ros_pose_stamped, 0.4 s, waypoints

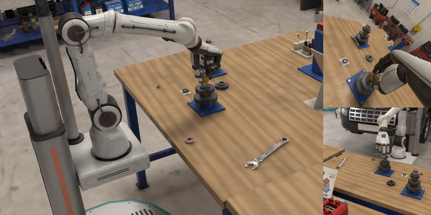R 524 39 152, 1 0 -100, 91 42 0, 25, tips 22 44 177, 34 90 178, 8 90 178, -14 61 80, -31 60 72. Base. Camera -258 -1470 998, 31 81 -50, 91 -40 -10
pose: {position: {x: 0.5236, y: 0.0385, z: 0.1524}, orientation: {x: 0.538, y: 0.843, z: 0.001, w: 0.003}}
gripper: {position: 0.0253}
thumb: {thumb_x: 0.0223, thumb_y: 0.0436, thumb_z: 0.1767}
index: {index_x: 0.0339, index_y: 0.0901, index_z: 0.1779}
middle: {middle_x: 0.0083, middle_y: 0.0902, middle_z: 0.1784}
ring: {ring_x: -0.0142, ring_y: 0.0611, ring_z: 0.0796}
little: {little_x: -0.0311, little_y: 0.0597, little_z: 0.0722}
base: {forward: 0.0000, left: 0.0000, turn_left: 0.000}

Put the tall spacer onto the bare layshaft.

pose: {position: {x: 0.5238, y: 0.0388, z: 0.1335}, orientation: {x: 0.538, y: 0.843, z: 0.002, w: 0.004}}
gripper: {position: 0.0105}
thumb: {thumb_x: 0.0223, thumb_y: 0.0577, thumb_z: 0.1728}
index: {index_x: 0.0330, index_y: 0.0849, index_z: 0.1764}
middle: {middle_x: 0.0086, middle_y: 0.0819, middle_z: 0.1753}
ring: {ring_x: -0.0143, ring_y: 0.0615, ring_z: 0.0793}
little: {little_x: -0.0305, little_y: 0.0597, little_z: 0.0723}
